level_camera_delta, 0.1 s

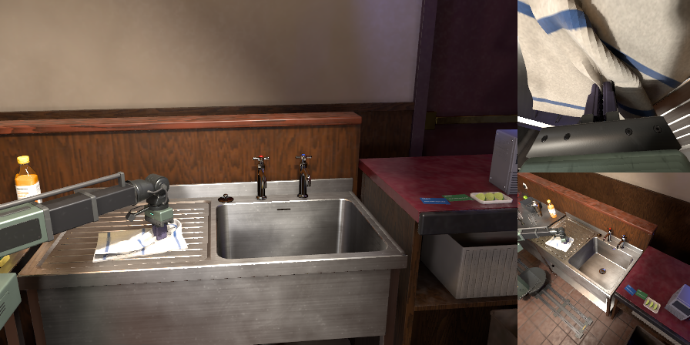R -348 671 1435, -1 100 -1, -75 0 66, 4. Base. Camera 966, 0 30 95, 100 1 0

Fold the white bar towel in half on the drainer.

R501500500502501502496 B500500500
